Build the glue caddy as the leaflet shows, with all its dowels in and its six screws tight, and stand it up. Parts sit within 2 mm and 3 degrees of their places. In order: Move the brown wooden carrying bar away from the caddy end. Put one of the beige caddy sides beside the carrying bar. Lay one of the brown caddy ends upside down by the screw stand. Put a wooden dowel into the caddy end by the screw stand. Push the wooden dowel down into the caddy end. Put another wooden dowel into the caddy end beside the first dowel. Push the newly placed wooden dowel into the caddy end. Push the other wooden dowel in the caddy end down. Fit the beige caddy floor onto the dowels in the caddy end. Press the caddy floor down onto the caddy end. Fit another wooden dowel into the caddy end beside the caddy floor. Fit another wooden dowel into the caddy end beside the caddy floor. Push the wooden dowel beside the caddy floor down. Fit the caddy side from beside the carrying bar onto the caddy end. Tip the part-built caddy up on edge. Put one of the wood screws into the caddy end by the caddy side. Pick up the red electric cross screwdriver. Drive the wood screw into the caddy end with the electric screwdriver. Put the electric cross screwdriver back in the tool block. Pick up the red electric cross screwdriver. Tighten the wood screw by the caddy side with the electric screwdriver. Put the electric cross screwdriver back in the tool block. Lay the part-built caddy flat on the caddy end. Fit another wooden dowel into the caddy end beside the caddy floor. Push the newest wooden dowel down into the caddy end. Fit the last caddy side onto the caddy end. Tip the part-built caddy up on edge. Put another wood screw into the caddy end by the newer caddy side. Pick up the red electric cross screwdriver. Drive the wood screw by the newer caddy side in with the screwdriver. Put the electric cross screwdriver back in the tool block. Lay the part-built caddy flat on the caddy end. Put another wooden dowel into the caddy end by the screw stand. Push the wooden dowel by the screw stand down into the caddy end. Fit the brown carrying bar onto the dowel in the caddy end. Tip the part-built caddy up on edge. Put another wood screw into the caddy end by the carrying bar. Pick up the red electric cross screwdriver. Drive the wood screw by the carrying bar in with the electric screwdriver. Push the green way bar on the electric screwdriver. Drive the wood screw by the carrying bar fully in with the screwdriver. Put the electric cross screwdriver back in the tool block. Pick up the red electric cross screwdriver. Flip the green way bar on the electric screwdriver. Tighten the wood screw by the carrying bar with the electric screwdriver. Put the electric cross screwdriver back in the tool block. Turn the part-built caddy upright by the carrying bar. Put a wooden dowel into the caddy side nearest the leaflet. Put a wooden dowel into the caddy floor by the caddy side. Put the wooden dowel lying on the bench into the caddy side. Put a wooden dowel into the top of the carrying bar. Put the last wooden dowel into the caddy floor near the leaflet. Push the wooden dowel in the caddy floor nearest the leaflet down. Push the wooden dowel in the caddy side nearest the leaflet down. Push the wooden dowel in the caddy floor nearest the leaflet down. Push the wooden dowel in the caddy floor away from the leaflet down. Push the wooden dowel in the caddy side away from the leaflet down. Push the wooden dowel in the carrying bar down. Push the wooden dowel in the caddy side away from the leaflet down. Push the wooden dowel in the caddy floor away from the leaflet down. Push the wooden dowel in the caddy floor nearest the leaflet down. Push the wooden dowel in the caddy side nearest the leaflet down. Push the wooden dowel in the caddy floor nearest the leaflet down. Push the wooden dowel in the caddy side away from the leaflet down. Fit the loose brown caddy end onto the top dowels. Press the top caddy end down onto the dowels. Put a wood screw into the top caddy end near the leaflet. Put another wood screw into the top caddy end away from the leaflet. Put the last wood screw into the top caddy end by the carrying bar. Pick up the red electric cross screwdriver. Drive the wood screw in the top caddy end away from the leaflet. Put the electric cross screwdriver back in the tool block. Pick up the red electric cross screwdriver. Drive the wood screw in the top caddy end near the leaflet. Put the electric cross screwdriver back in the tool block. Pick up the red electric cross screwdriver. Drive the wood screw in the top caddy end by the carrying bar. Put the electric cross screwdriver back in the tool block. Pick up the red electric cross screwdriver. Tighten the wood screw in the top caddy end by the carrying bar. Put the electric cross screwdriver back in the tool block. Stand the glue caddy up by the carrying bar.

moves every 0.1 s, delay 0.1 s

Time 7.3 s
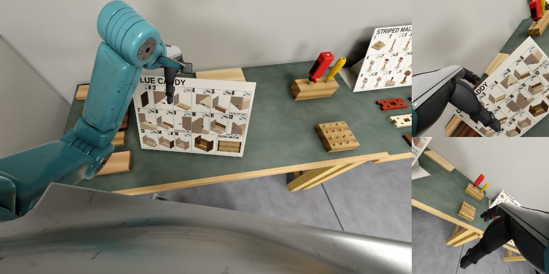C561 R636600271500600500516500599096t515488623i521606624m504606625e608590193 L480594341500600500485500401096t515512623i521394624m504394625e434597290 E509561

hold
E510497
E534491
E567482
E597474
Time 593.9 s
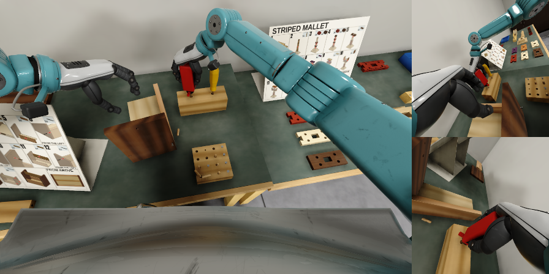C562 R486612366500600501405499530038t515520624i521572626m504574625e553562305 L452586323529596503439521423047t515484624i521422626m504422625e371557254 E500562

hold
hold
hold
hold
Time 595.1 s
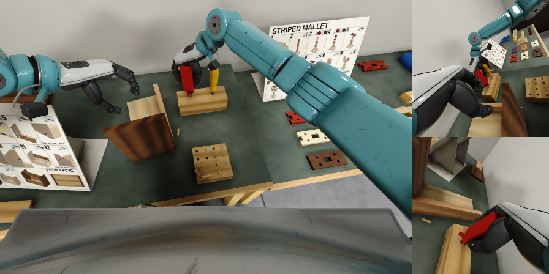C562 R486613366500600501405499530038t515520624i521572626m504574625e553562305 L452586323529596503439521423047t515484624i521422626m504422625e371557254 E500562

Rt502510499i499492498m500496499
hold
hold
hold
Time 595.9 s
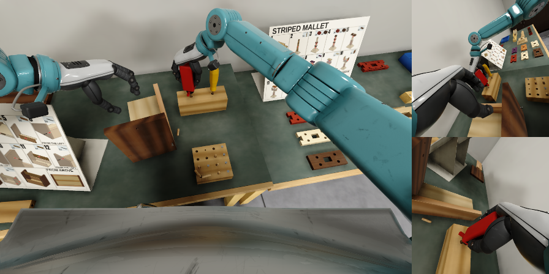C562 R486613366500600501405499530038t516520624i521572625m504574625e553562305 L452586323529596503439521423047t515484624i521422626m504422625e371557254 E500562

R500503500t502525494i500483496m500492498
Rt503535488i499476492m500488496
Ri499476492
Rt503535488i499475492m501487496
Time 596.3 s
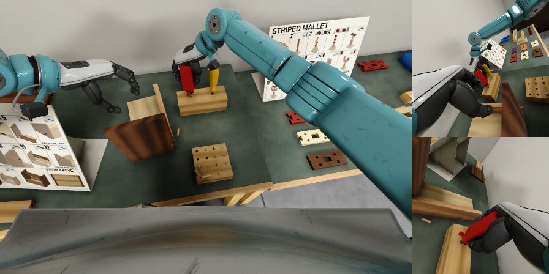C562 R486613366500600501405500530036t516521624i520571625m503573625e553562305 L452586323529596503439521423047t515484624i521422626m504422625e371557254 E500562

hold
hold
hold
hold
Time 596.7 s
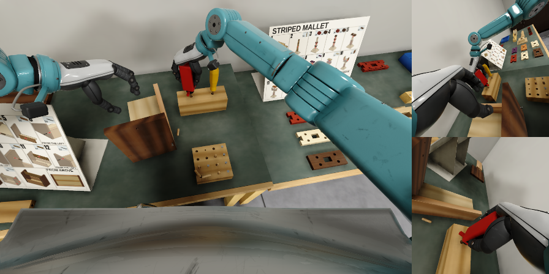C562 R486613366500600500405500530036t516521624i520571625m504573625e553562305 L452586323529596503439521423047t515484624i521422626m504422625e371557254 E500562

R501499500
R501494499
R500486499
R500480499e506490504
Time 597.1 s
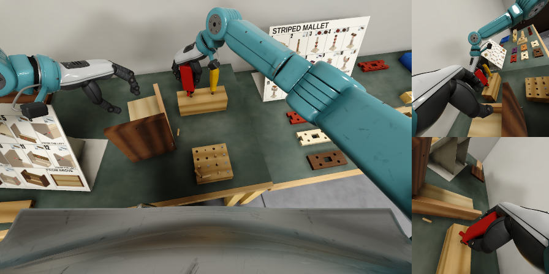C562 R488612367500600500405500531036t516521624i520572625m504573625e555562305 L453586324529596503439521424047t515484624i521422626m504422625e372558255 E500562

R500476500
R500476500t501535488
R500477500499500500500
R500478500
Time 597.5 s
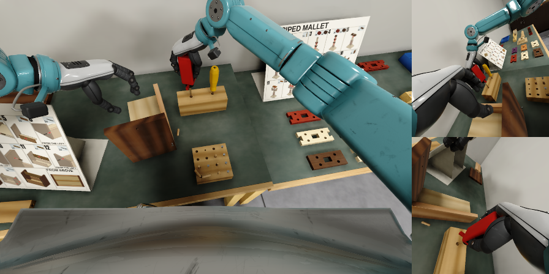C562 R488603367500600500405500531036t516521624i520572625m504573625e556558307 L453586324529596503439521424047t515484624i521422626m504422625e372558255 E500562

R500479500
R500479501
R500482501
R500485500
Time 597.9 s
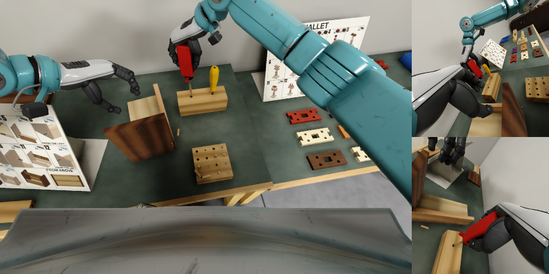C562 R488595367500600500405500531036t515521624i520572625m504573625e557555308 L453586324529596503439521424047t515484624i521422626m504422625e372558255 E500562

R500489499
R500493499
hold
hold
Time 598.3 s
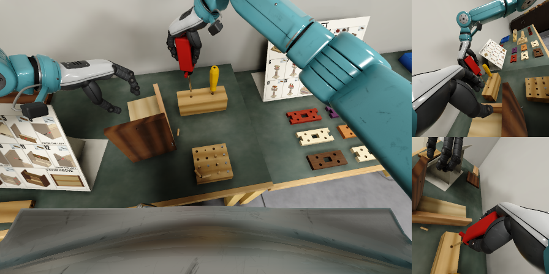C562 R488590367500600500405500531036t515521624i520572625m504573625e557553309 L453586324529596503439521424047t515484624i521422626m504422625e372558255 E500562

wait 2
L499500501 B499500499
L499500502500499500500 B497501497
L499500503 B495502496
L498500504500499500500 B493502494
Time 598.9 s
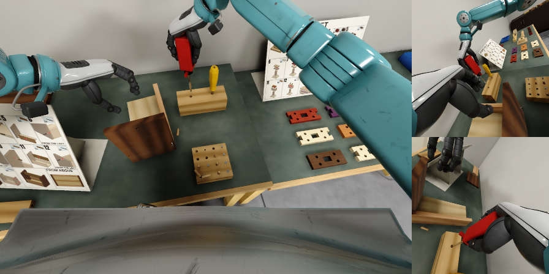C562 R486590366500600500405500531036t515521624i520572625m504573625e556552308 L452586323529596503439521423047t515484624i521422626m504422625e371557254 E500562

L497500505500499500500 B492502493
L497500505500498500500 B491502492
L497500506500498500500 B490503491
L496500508500498500500 B489504490
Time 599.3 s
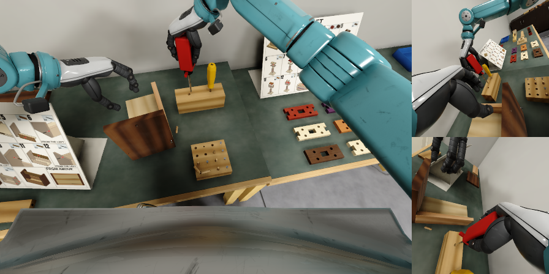C562 R485594368500600500405500531036t515521624i520572625m504573625e554557309 L449590327529596503441520422047t515484624i521422626m504422625e370563257 E500562

L495500509500498500500 B488504489
L495499509501498500500 B487504488
R501498500 L495499509501497500500 B486504488
L495500509500497500500 B485504487
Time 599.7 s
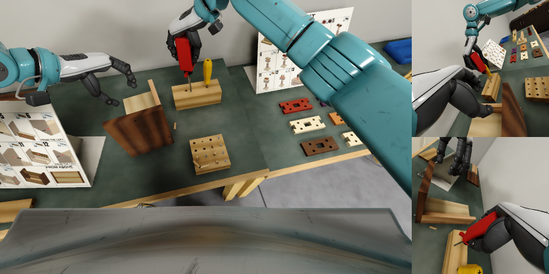C562 R486589363500600500405500531036t515521624i520572625m504573625e555551305 L448585326529596504442521421047t515484624i521422626m504422625e371558254 E500562

L494500509500497500500 B485504487
L494500510500497500500 B485505486
L494500510500497500500 B485505486
L494500510500497500500 B485505487
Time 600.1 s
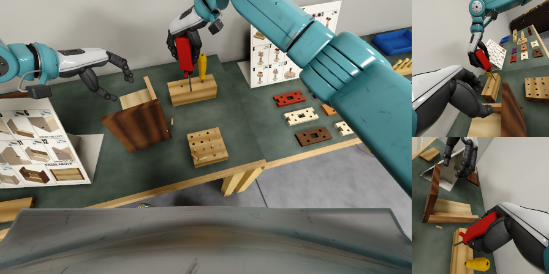C561 R486586365500600500406500533036t515521624i520572625m504573625e554548305 L444582334528596505445521419047t515484624i521422626m504422625e370556259 E500562

L494500509 B485504487
L494500509500498500500 B485504487
L495500509500497500500 B486504487
L494500509500497500500 B487504488
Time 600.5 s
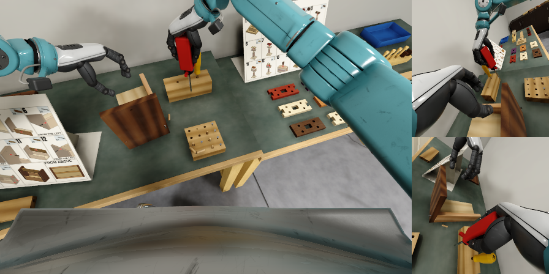C562 R486587366500600500405500530036t515521624i520572625m504573625e555550308 L443583338528596507450521416047t515484624i521422626m504422625e373558259 E500562

L494500508500498500500 B487504489
L495500507500498501500 B488504490
L496500506501498501500 B490503491
L496500506501498500500 B491502492
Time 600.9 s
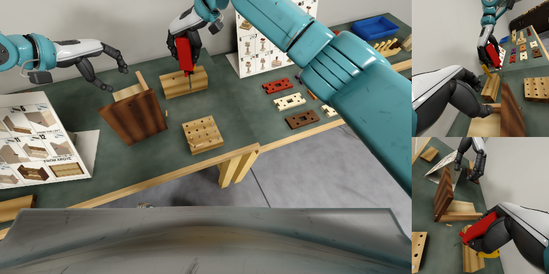C563 R486591362500600500405500530036t515521624i520572625m504573625e556554304 L441588337527596508454520414047t515484624i521422626m504422625e375563256 E500562

L497500505500498500500 B492502493
L497500504 B493502494
L497500503500499500500 B495502495
B497501497
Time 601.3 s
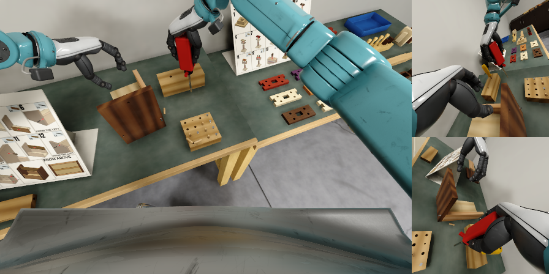C562 R486590365500600500405500531036t515521624i520572625m504573625e556552307 L439586343527596508455520413047t515484624i521422626m504422625e375562260 E500562

L500500501
hold
L500500500
hold
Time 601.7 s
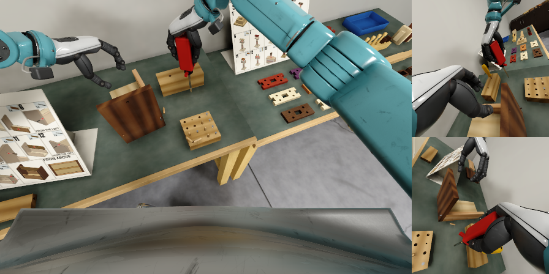C562 R485590366500600500405500530036t515521624i520572625m504573625e554553308 L438587344527596509456521413047t515484624i521422626m504422625e374562260 E500562

hold
R500499497502498499500
R501500494505496499500
R501502491508494498500t501535488i501474492m500488497
R501504488510493497500
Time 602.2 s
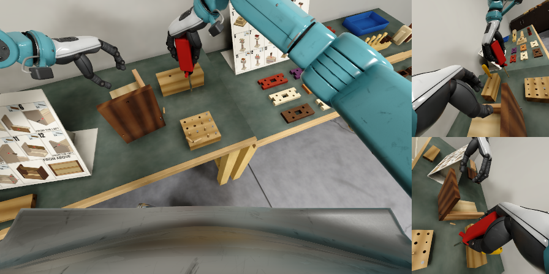C562 R485591364501600505404500527036t515521624i520571625m504573625e558555308 L438587344527596509456521413047t515484624i521422626m504422625e374562260 E500562

R500504487511492497500
R500503486511491497500i498476492m500487496
R501503486511491497500
R502503487511492497500
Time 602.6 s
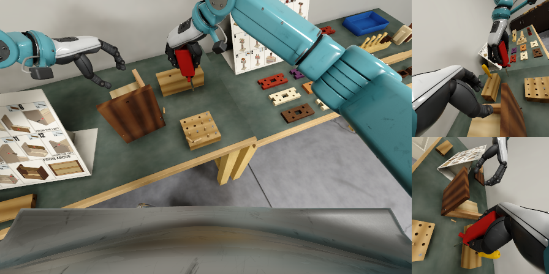C562 R485592360504598519401501516036t513521624i523571626m504574626e563558307 L438587344527596509456521413047t515484624i521422626m504422625e374562260 E500562

R501503487510492497500
R500503487510491497500
R501503487511491497500t504535488
R502503486511491497500
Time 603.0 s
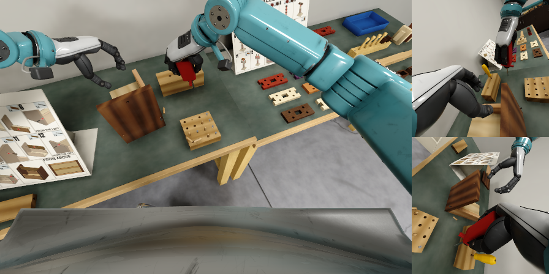C562 R486594355505593538400504502036t514521624i523571625m504574626e570562305 L438587344527596509456521413047t515484624i521422626m504422625e374562260 E500562

R502504486511492497500
R502504487511492497500
R502504487510491497500
R503503488510491497500
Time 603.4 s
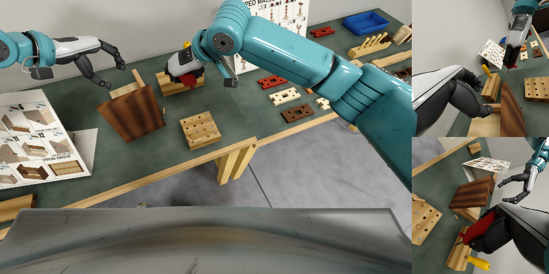C562 R487595350503586551401508493036t514521624i523571626m504574626e573564304 L438587344527596509456521413047t515484624i521422626m504422625e374562260 E500562

R502504487511492497500t505535488
R501504487511492497500
R501504486511492497500
R502503487511492497500
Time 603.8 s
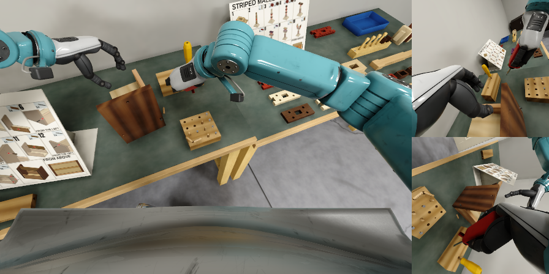C562 R487597345500576565403515482036t515521624i523571626m504574626e578566302 L438587344527596509456521413047t515484624i521422626m504422625e374562260 E500562

R502503487511491497500
R501503487511491497500
R501505487511492497500
R501507486511492497500
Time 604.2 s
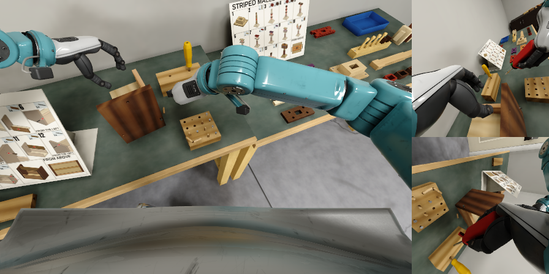C562 R488598340493563577407524472036t516521624i523571626m504574626e583568299 L438587344527596509456521413047t515484624i521422626m504422625e374562260 E500562

R501511485511492497500
R500514483511491497500
R501516482511491497500
R501516481511492497500
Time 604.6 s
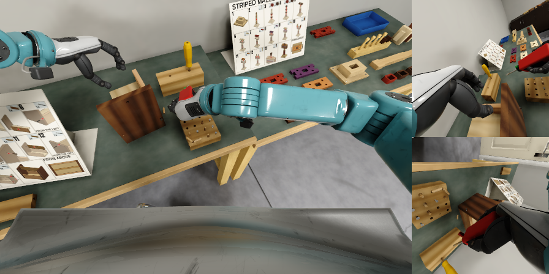C562 R488603333485550586412534465036t516521624i523571625m504574626e586573295 L438587344527596509456521413047t515484624i521422626m504422625e374562260 E500562

R500517481511492497500
R500518481511492497500
R500518482511492497500
R500518482511491497500
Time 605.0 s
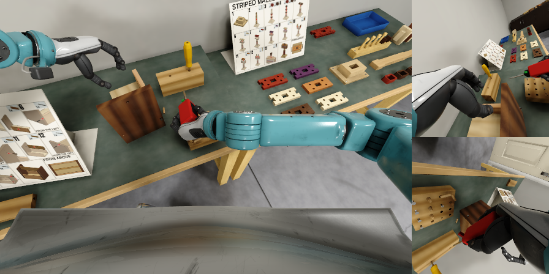C562 R488610325476536590419543462036t516521624i523571626m504574625e588579290 L438587344527596509456521413047t515484624i521422626m504422625e374562260 E500562

R499518481511491496500
R499517480511492497500
R499517480510492497500
R500517481510491497500
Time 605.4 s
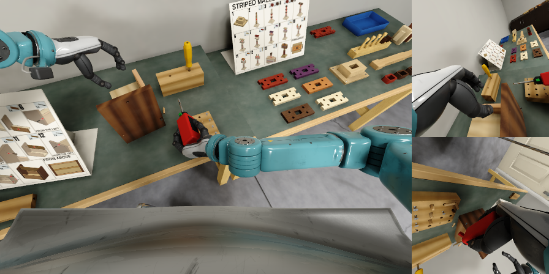C562 R487617317466522592426554460036t516521624i523571625m504574625e590584284 L438587344527596509456521413047t515484624i521422626m504422625e374562260 E500562

R500518482511491497500e504509488
R501519481511492497500e503510487
R500519482511492497500t504535488i498475491e503510486
R499520484511492497500e502510486
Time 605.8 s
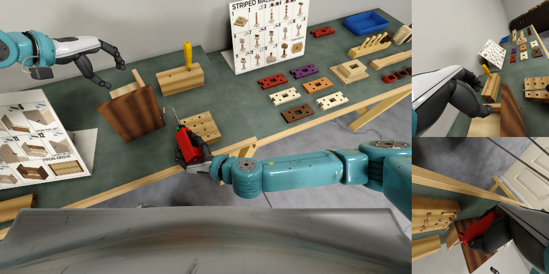C562 R486625309455509589434563460036t516521624i523571625m504574625e592589278 L438587344527596509456521413047t515484624i521422626m504422625e374562260 E500562

R497521487509493497500e498510488
R494521490506495498500e494510490
R492519495503497499500
R492517499
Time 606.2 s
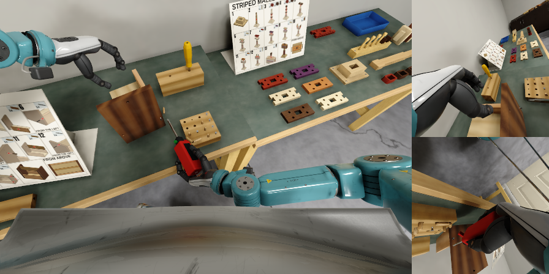C562 R484634304448500585439570463036t517521624i522571625m504573625e590593273 L438587344527596509456521413047t515484624i521422626m504422625e374562260 E500562

R494512501
R496508501
R498504500
hold
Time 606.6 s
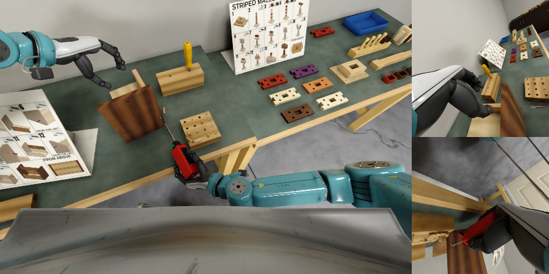C562 R482639304447500585440570462036t517521624i522571625m504573625e587595272 L438587344527596509456521413047t515484624i521422626m504422625e374562260 E500562

hold
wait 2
R500499501
hold
hold
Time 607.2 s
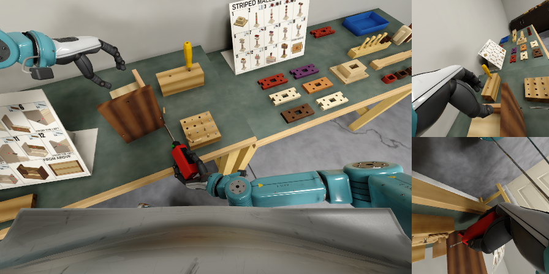C562 R482639305447500585440570462036t517521624i522571625m504573625e587595272 L438587344527596509456521413047t515484624i521422626m504422625e374562260 E500562

hold
L501502504501502502500
L501503508501503503500
L502505513502505505500
L502506516503507507500t500499500
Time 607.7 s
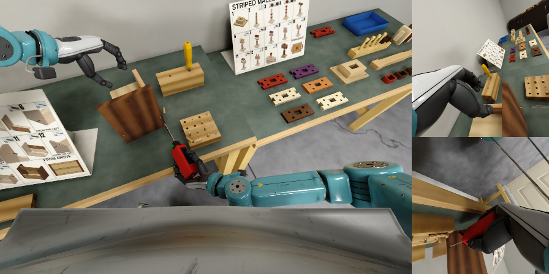C562 R482639305447500585440570462036t517521624i522571625m504573625e587595272 L438588346524597509452520415047t515484624i521422626m504422625e376564264 E500562

L502507517503507508500
L502506518503507507500
L502506518503508507500
L502506518503508508500i500501500m500501500
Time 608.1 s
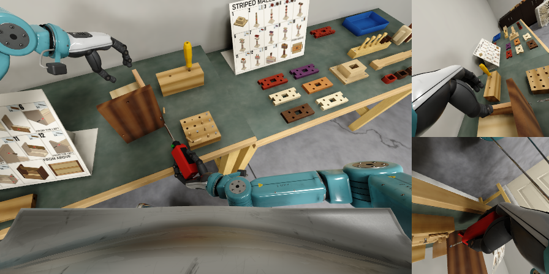C562 R482639305447500585440570462036t517521624i522571625m504573625e587595272 L439590353516598511442518420046t515484624i521422626m504422625e380566270 E500562

Rt502535488 L502507518503507508500
L503507518503507507500
L503507517503507507500
L503507516503507508500t500499500
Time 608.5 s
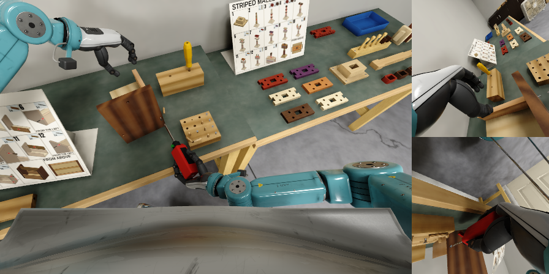C562 R482639305447500585440570462036t516521624i522571625m504573625e587595272 L439594362506599514430514429045t515483624i521423626m504423625e387567279 E500562

L502507516503507508500
L502508517503507508500
L501510517503507507500
L500512516503507507500
